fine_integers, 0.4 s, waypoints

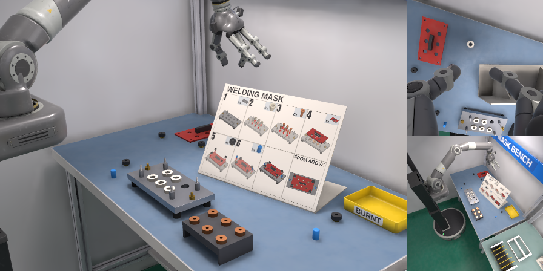R 834 30 317, 22 -3 -98, 11 -99 6, 49, tips 0 -37 176, 30 124 157, 0 35 178, -30 123 158. Base. Camera -346 -1154 685, 62 70 -36, 74 -67 -3
83387,3033,31746,30735,1773,3383,4866,0,-3710,17567,3034,12395,15727,0,3486,17775,-3034,12309,15849,0,0,0

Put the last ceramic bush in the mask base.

87410,3888,23210,30778,426,4268,4873,0,-3654,17558,3034,12416,15708,0,3518,17775,-3034,12560,15604,-1,1,1
